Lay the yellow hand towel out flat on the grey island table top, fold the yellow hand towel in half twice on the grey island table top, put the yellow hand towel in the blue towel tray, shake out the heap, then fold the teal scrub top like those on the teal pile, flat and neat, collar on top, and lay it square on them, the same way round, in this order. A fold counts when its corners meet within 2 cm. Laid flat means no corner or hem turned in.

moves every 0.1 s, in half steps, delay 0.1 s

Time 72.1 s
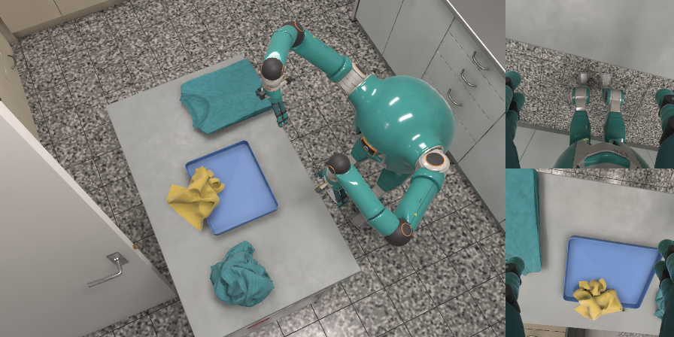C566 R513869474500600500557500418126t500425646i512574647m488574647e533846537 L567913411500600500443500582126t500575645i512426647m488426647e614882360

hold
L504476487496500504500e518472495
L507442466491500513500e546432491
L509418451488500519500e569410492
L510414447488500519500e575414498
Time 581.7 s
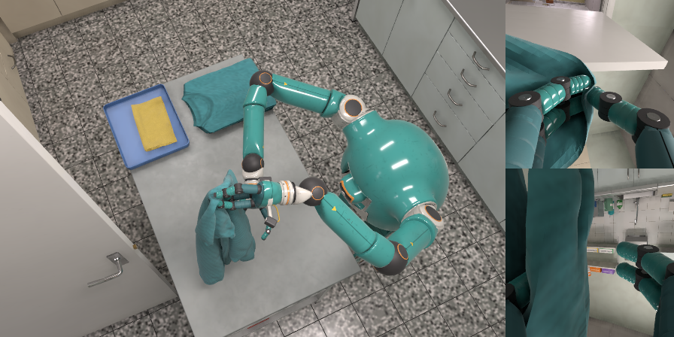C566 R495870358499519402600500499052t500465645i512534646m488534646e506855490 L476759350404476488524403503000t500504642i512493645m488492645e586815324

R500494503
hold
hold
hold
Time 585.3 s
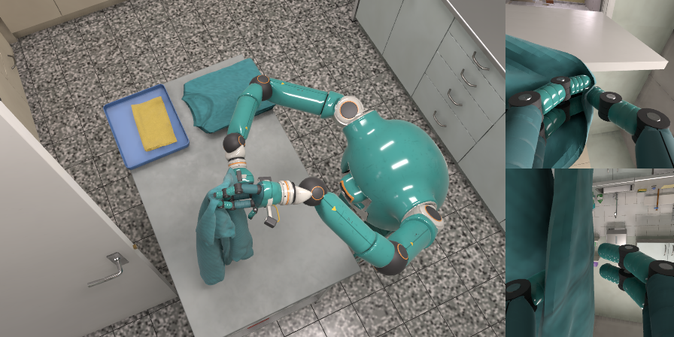C566 R489854369513517402599500513013t500485643i512515645m488516645e505866493 L476759350404476488524403503000t500504642i512493645m488492645e586814324

R496496507t500497502
R493496510t500502500i500498500m500498500
R493496510t500500501i500499500m500499500
Rt500503499i500497499m500498499
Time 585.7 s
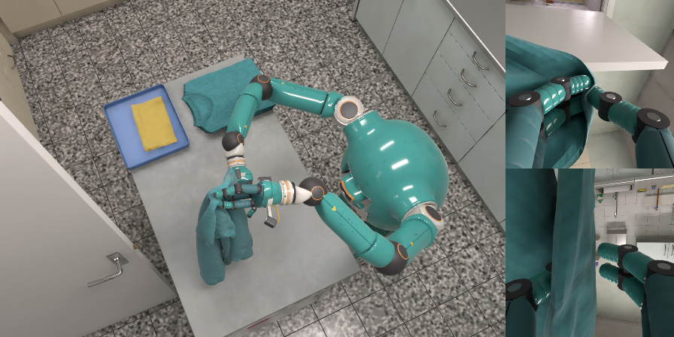C566 R488853371513517402599500514015t500484645i512515646m488516646e506866494 L476759350404476488524403503000t500504642i512493645m488492645e586814324

Rt500499500i500501500m500500501
R500500500t500502500i500498500m500499500
Rt500503501i500497501m500496501
Rm500495500
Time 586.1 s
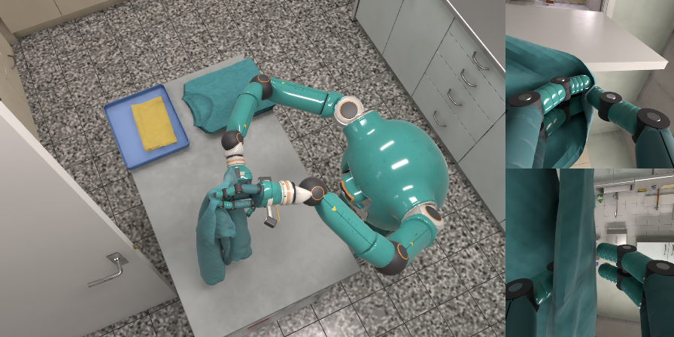C566 R488853371513517402599500513013t500485645i512514646m488516647e506866494 L476759350404476488524403503000t500504642i512493645m488492645e586814324

Rt500501500i500499500m500499500
Rt500507497i500494498m500494498
Rt500505500i500494500m500495500
Ri500496500
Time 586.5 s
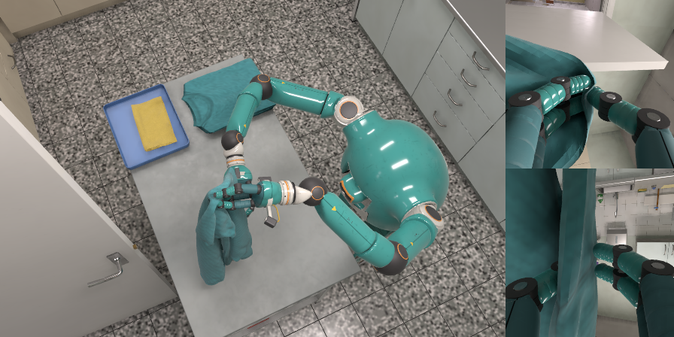C566 R488853371513517402599500513003t500490644i512510646m488511646e506866494 L476759350404476488524403503000t500504642i512493645m488492645e586814324

Rt500502502i500497501m500497501
Rt500504500i500495500m500495500
Rt500505500m500494500
Rt500506499i500493499m500493499
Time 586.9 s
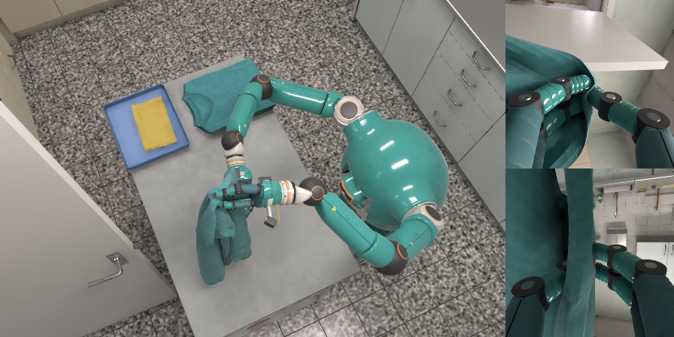C566 R488853371513517402599500514000t500492646i512507647m488507647e506866494 L476759350404476488524403503000t500504642i512493645m488492645e586814324

Rt500505498i500495498m500496498
Rt500514493i500488495m500489495
Rt500523487i500481490m500482491
Rt500526485i500479489m500480490
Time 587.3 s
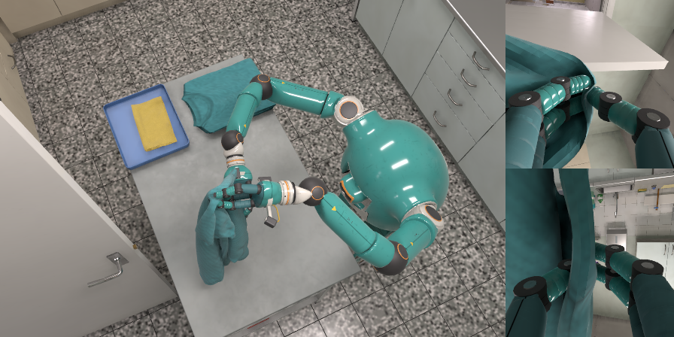C566 R488853371513517402599500514000t500493646i512506648m488505647e506866494 L476759350404476488524403503000t500504642i512493645m488492645e586814324

Ri500479489
Rm500481490
hold
hold
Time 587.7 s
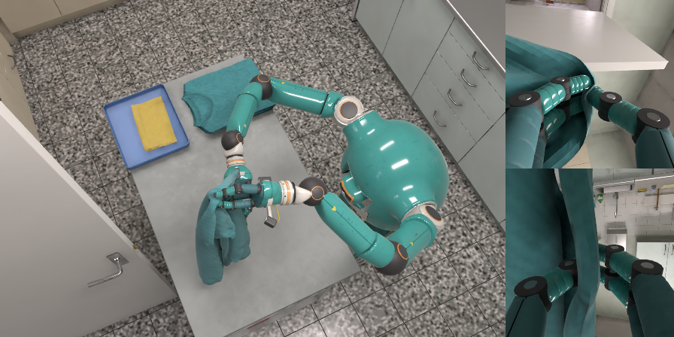C566 R488853371513517402599500514000t500494646i512505647m488504647e506866494 L476759350404476488524403503000t500504642i512493645m488492645e586814324

hold
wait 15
R491490516506504508500 L505502488500498497500
R480480531514508518500 L512504478503498494500
R478472539517510523500 L516502474502496491500
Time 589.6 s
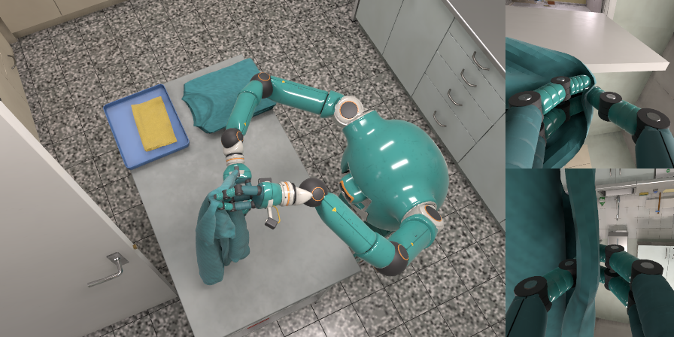C566 R486851374509522403599506511000t500494646i512505647m488504647e507862497 L477760348403478487522402503000t500505642i512493645m488492645e587814323

R476476538518510522500 L516504474502496491500
R476476538517510520500 L514504472502496491500
R478476536515510522500 L514504472504496490500
R479474535515512522500 L513502474502496491500
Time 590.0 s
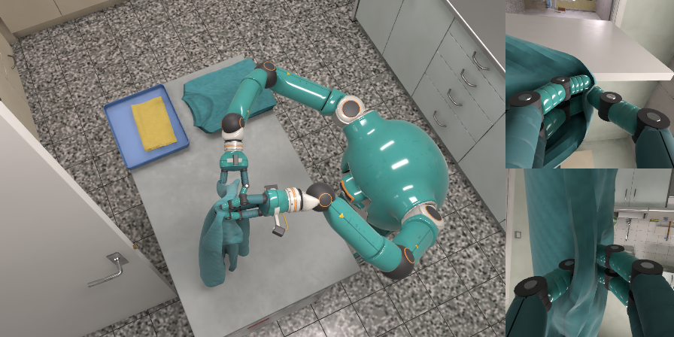C566 R480846382498534406598521505000t500494646i512505647m488504647e510854501 L480761342402485484515401501000t500504642i512493645m488492645e590814321

R479474535517512520500 L514502472502496491500
R478476536518510522500 L514502472502496491500
R476474535518510522500 L514504475502496491500
R479462529517510523500 L514506475502496489500
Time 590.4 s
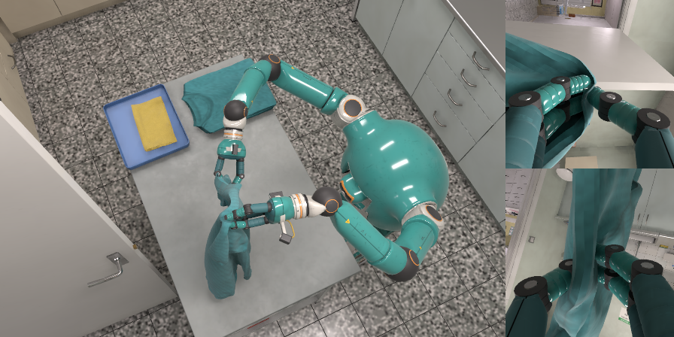C566 R476842389486543411594534501000t500494646i512505647m488504647e512849503 L483762337402490481510400500000t500504642i512493645m488492645e592813319

R481448526517510523500 L516510474504496487500
R481444524517512523500 L517512472504494487500
R480444522518512522500 L517514472504494487500
R479444524518512522500 L519512474504494487500
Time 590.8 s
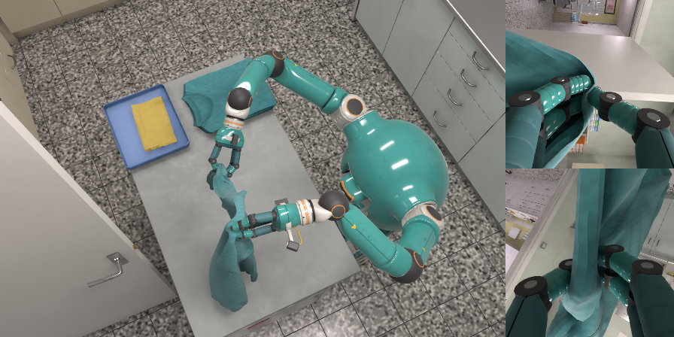C566 R471831395471550418587550499000t500494646i512505647m488504647e515842502 L486764331403500477501400498000t500504642i512493645m488492645e594813318

R479442524517510523500 L519512474504494487500
R480444522517510523500 L517512472504494487500e515494498
R480444522517512523500 L517512472504494487500
R480444522517512523500 L517512472504494487500
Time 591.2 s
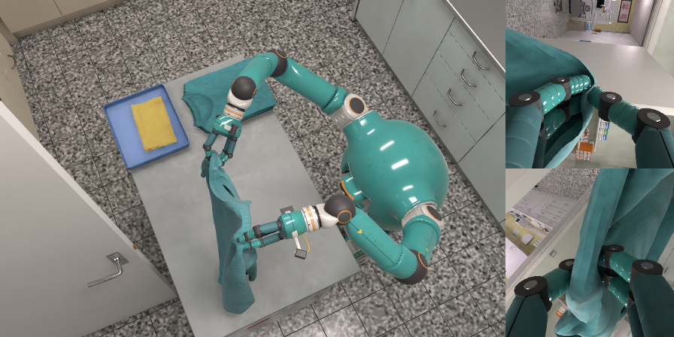C566 R465818401454554429576565500000t500494646i512505647m488504647e516833496 L491768324404511473490401495000t500504642i512493645m488492645e597811317

R481444524517512523500 L517512472504494487500
R487442515518512522500 L514510478504494487500
R492438506517510520500 L512510484504494487500
R496438499515510522500 L509510487504494487500
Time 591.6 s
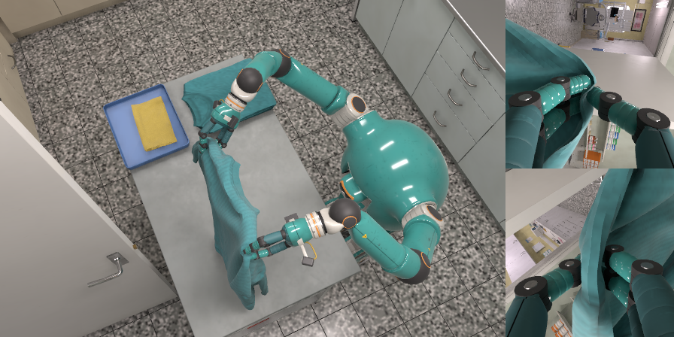C566 R462805405440553440565576504000t500494646i512505647m488504647e519825489 L494770319407521469481402491000t500504642i512493645m488492645e598811318

R494440497515510522500 L508512485504494487500
R493438499515510522500 L509512487504494487500
R493438499515512522500 L509514487504494487500
R494438500515512522500 L511512488504494487500
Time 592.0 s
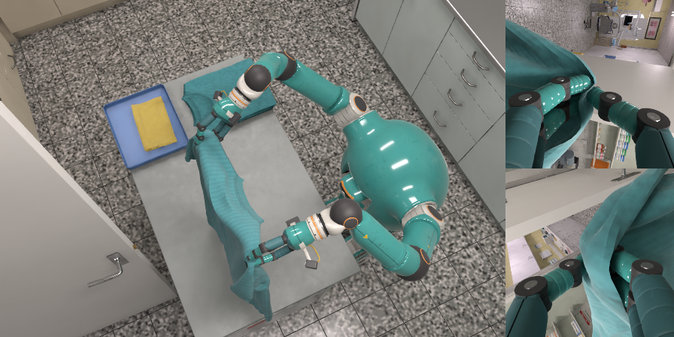C566 R460792405428549451552585509000t500495646i512505647m488504647e523817481 L496773316411530466472405488000t500504642i512493645m488492645e597809320

R494438500515510522500 L511510488504494487500
R494440500515510522500 L509510487504494487500
R496444502517510520500 L508510488502494489500
R496464502509506514500 L504506493501496493500
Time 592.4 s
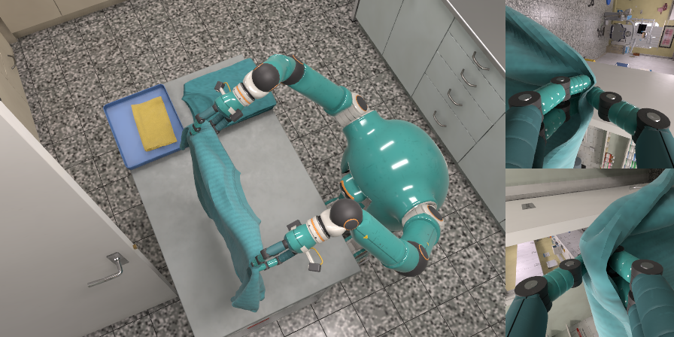C566 R459779405418542462539591516000t500495646i512505647m488504647e528810472 L498776313416539463464408484000t500504642i512493645m488492645e596808322

L503502497
R499500501
R499500501500502500500
hold
